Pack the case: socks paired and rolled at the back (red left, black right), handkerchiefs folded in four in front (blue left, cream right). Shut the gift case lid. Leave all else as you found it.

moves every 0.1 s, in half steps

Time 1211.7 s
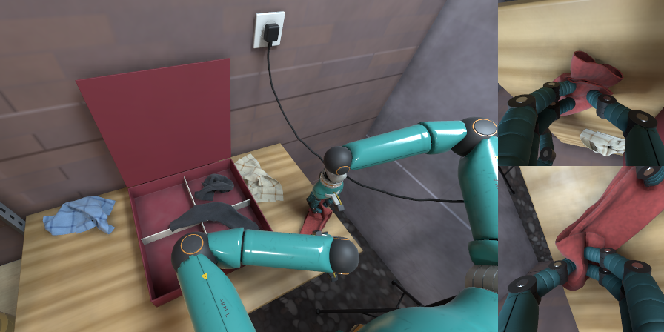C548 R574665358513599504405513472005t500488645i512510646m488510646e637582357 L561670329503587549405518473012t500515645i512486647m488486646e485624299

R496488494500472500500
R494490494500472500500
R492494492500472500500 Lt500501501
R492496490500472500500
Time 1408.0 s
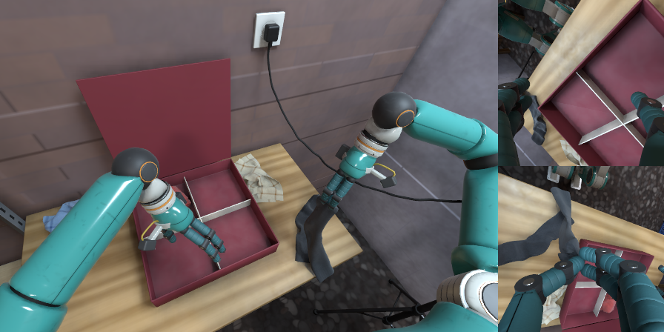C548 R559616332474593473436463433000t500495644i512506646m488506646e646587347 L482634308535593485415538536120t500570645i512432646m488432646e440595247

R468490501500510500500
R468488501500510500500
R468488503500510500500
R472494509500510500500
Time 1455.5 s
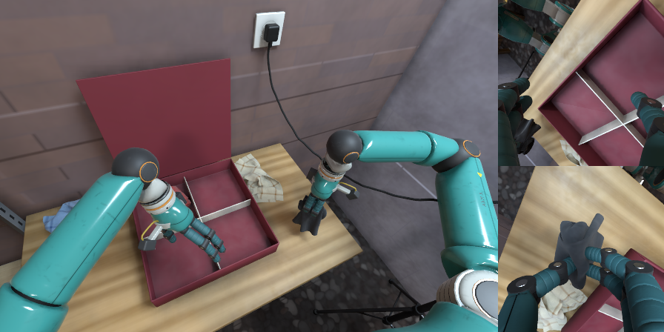C548 R559644345499600498452498412005t500489644i512511645m488511645e632595353 L482634308535593485415538536120t500570645i512432646m488432646e440596247

R476464491494528504500
R478466494494530504500
R478470494496530502500
R474480493498530502500
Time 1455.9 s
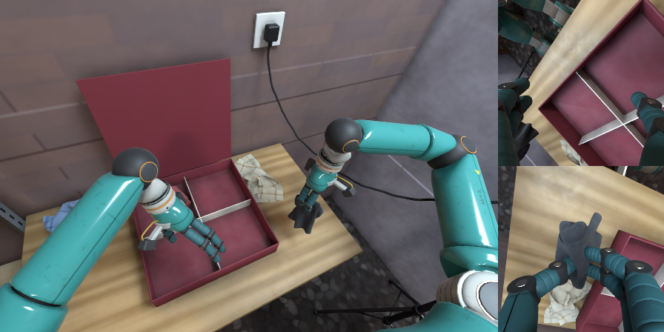C548 R554636343496600495434494425005t500489644i512511645m488511645e628593354 L482634308535593485415538536120t500570645i512432646m488432646e440596247

R470492493498534502500
R468498495500536502500
R468498495500534502500e474490501
R470498495500534502500
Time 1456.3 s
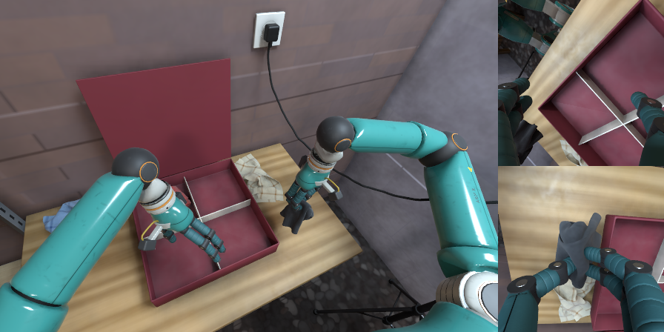C548 R547634342493600496418492444005t500489644i512511645m488510645e622591355 L482634308535593485415538536120t500570645i512432646m488432646e440596247

R470498495500534502500
R468500497500534502500
R466500497500534500500
R468498497500534500500
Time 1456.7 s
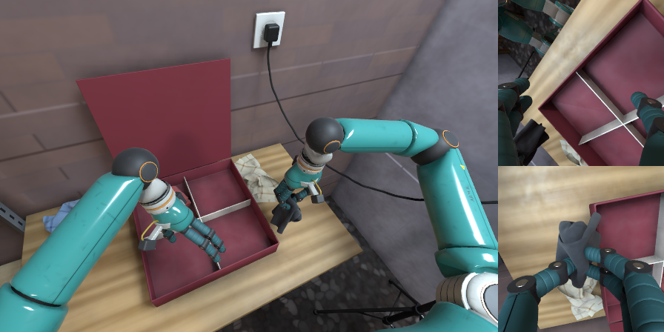C548 R539634341492600498405492470005t500489644i512511645m488510645e616590355 L482634308535593485415538536120t500570645i512432646m488432646e440596247

R470498495500534502500
R470500495500534502500
R470500497500534502500
R468498495500534502500e472488495
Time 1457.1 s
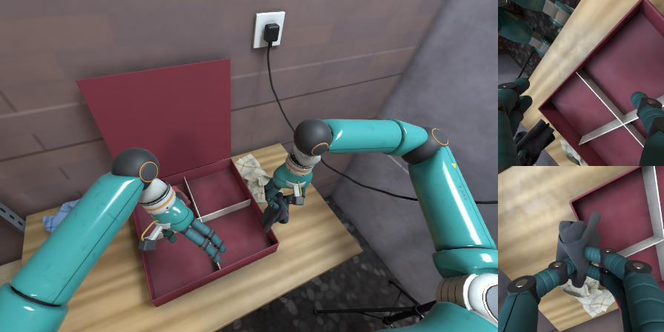C548 R532634340491600500401491496005t500489644i512510645m488510645e610590355 L482634308535593485415538536120t500570645i512432646m488432646e440596247

R468498495500534502500
R470496495500534502500
R470498495500534502500
R472504497500534500500
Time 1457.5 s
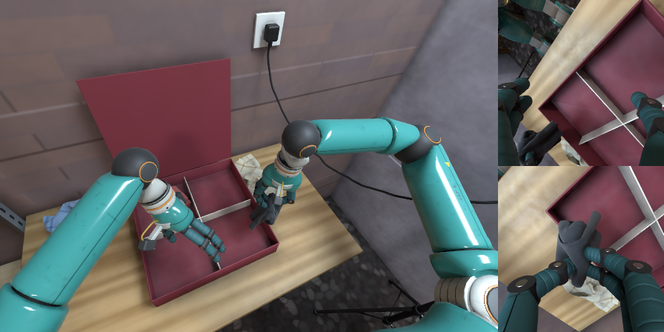C548 R526633339490599502403489521004t500489644i512510645m488510645e604588354 L482634308535593485415538536120t500570645i512432646m488432646e440596247

R472508499500532500500
R472508501500532502500
R472508499500532502500
R470510497500532500500
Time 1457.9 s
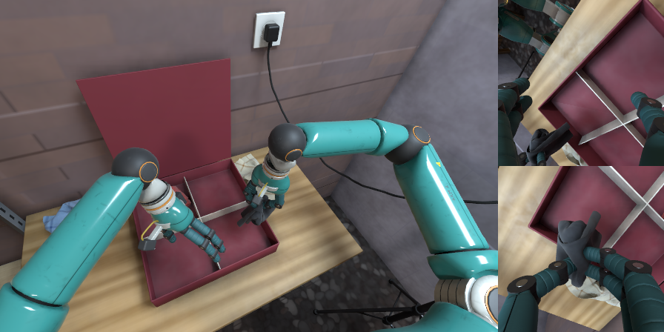C548 R520635339490599505411489545004t500489644i512510645m488510645e597588353 L482634308535593485415538536120t500570645i512432646m488432646e440596247

R470510497500532500500
R470508497500532500500e470494491
R472508497500532500500e470494491
R472510497500532500500e470494489
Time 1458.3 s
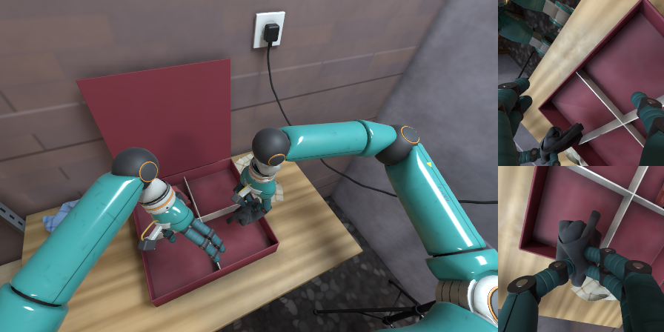C548 R513637338492599507425490565004t500489644i512510645m488510645e590587351 L482634308534593485415538536120t500570645i512432646m488432646e440595247

R470512499500532500500e470500489
R470510499500532500500
R472508499500530502500i500495498
R478522506500524500500
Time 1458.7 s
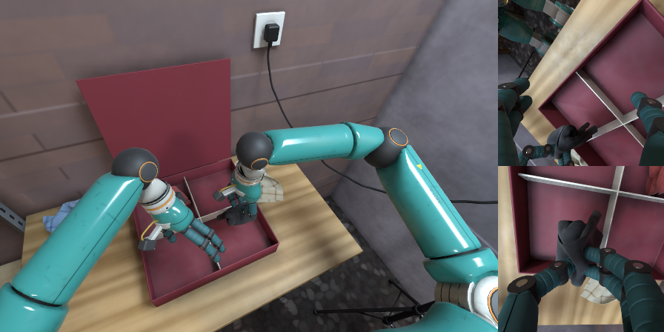C548 R507639338494599508442490581004t500489644i512510645m488510645e583587349 L482634308535593485415538536120t500570645i512432646m488432646e440596247

R482534512498518498500
R486540514496514498500
R488538512496512498500
R494524508
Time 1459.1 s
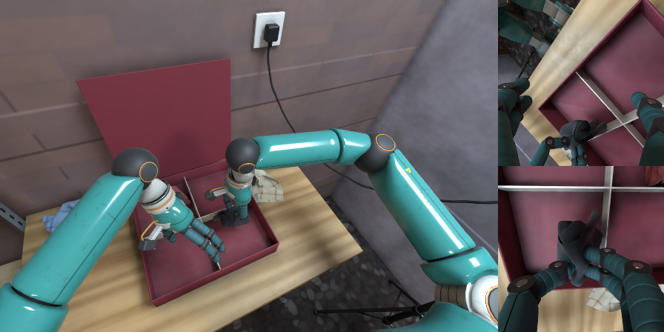C548 R503647341497600506452493587004t500489644i512510645m488510645e579592348 L482634308535593485415538536120t500570645i512432646m488432646e440596247

hold
R500500500
hold
hold
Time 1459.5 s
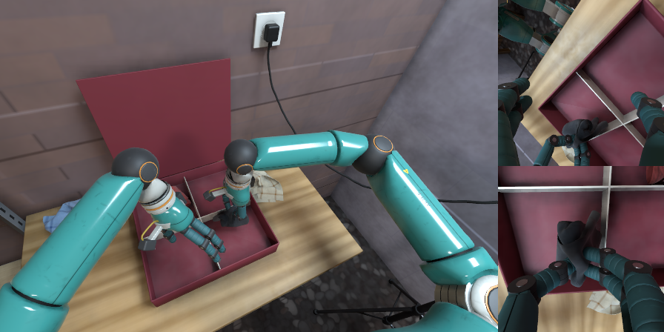C548 R503648341497600506453493588004t500489644i512510645m488510645e579593348 L482634308535593485415538536120t500570645i512432646m488432646e440596247

hold
R496500508
R492502518498502500500
R490504522
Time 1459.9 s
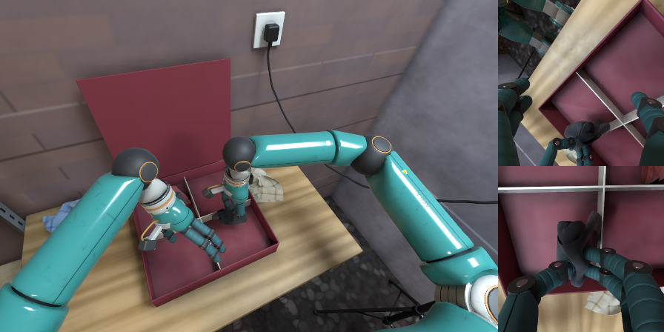C548 R502648343497600506453493588004t500489644i512510645m488510645e578593348 L482634308535593485415538536120t500570645i512432646m488432646e440596247

R490504522498500498500
R490502522
R488502522
R490502522498500500500
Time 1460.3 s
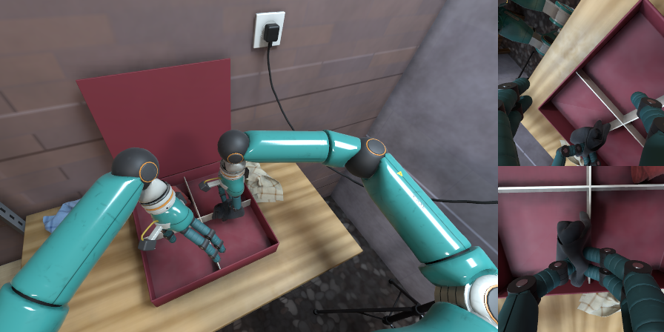C548 R499649348498600504453495588004t500489644i512510645m488510645e576594347 L482634308535593485415538536120t500570645i512432646m488432646e440596247

R492504522
R490504522
R488504522500500500500
R488506522e484498492
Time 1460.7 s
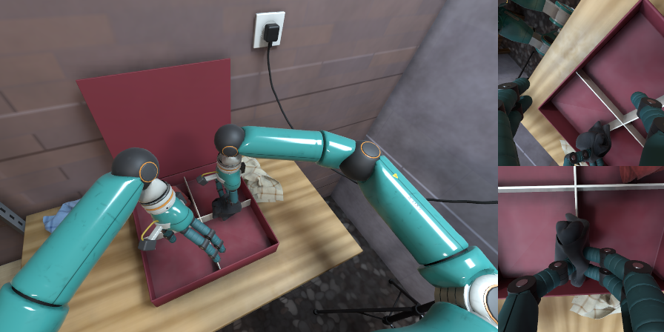C548 R497650353498600503453496588004t500489644i512510645m488510645e573596346 L482634308535593485415538536120t500570645i512432646m488432646e440596247

R488510522
R487510524500500500500
R489512524
R487510526
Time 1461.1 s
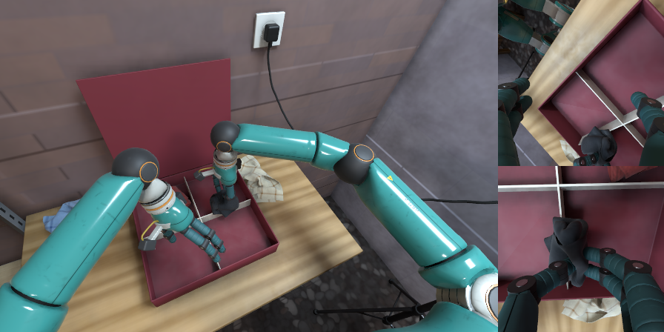C548 R495652358498600503453497588004t500489644i512510645m488510645e570597344 L482634308535593485415538536120t500570645i512432646m488432646e440595247

R489508526
R494504516
hold
hold
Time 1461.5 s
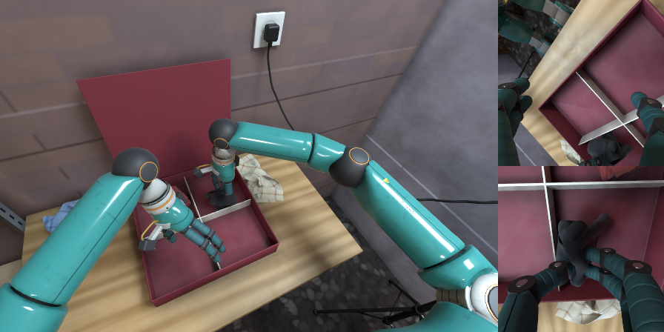C548 R493653361498600503453497588004t500489644i512510645m488510645e567598343 L482634308535593485415538536120t500570645i512432646m488432646e440595247

R500500500
hold
hold
hold
